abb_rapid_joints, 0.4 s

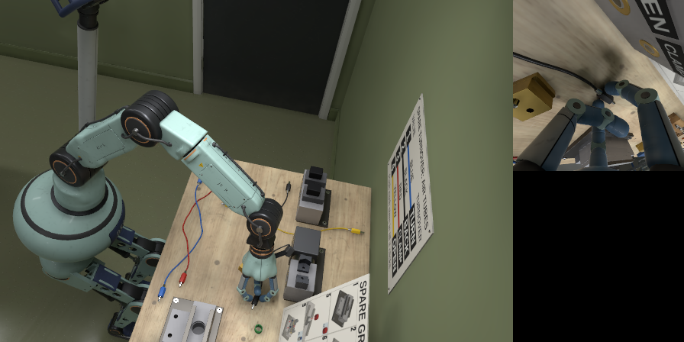R joints 22 27 85 -15 51 72, 505 -276 12, 4 -31 -95, 10 -95 31, 27, tips 0 28 103, 16 9 146, -16 9 146. Torso joints 177. Camera 453 -812 1137, 1 65 -76, 99 10 10
MoveAbsJ [21.7,26.7,84.7,-15.3,50.7,71.8], vmax, fine, tool0;
g_MoveTo 27.4;
Set_thumb [0.0,28.0,102.6];
Set_index [16.0,9.1,146.3];
Set_middle [-16.2,9.1,146.1];
Set_torso [177.0];

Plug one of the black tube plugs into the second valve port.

MoveAbsJ [21.7,26.4,84.8,-15.2,50.9,71.7], vmax, fine, tool0;
g_MoveTo 30.9;
Set_thumb [0.0,28.0,101.8];
Set_index [16.7,9.7,147.0];
Set_middle [-19.2,12.2,148.2];
